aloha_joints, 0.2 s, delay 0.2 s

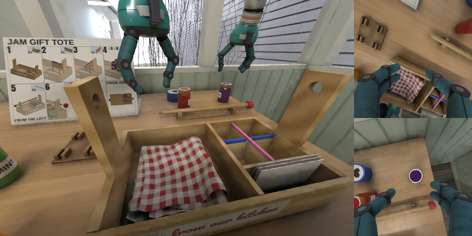R joints 87 52 -66 55 -101 76 -60, 676 -328 164, 34 -5 -94, -14 -99 0, 72, tips 0 -45 145, 12 44 147, -12 44 147. L joints 98 31 -72 82 -86 92 6, 470 -8 163, 0 0 -100, 42 -91 0, 52, tips 0 35 146, 12 -34 147, -12 -34 147. Torso joints 486. Base. Head -10 30. Camera 197 -15 227, 85 -15 -50, -17 -99 0
[1.713, 0.534, -1.263, 1.428, -1.500, 1.598, 0.111, 0.41, 0.000, 0.035, 0.146, 0.012, -0.034, 0.147, -0.012, -0.034, 0.147, 1.515, 0.909, -1.155, 0.952, -1.760, 1.332, -1.053, 0.57, 0.000, -0.045, 0.145, 0.012, 0.044, 0.147, -0.012, 0.044, 0.147, 0.486, 0.000, 0.000, 0.000, -0.173, 0.522]

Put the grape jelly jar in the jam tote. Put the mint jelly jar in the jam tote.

[1.645, 0.762, -1.251, 1.600, -1.486, 1.594, 0.301, 0.50, 0.000, 0.041, 0.146, 0.012, -0.040, 0.147, -0.012, -0.040, 0.147, 1.514, 0.877, -1.158, 0.887, -1.760, 1.314, -1.088, 0.58, 0.000, -0.046, 0.145, 0.012, 0.044, 0.147, -0.012, 0.044, 0.147, 0.486, 0.000, 0.000, 0.000, -0.175, 0.522]
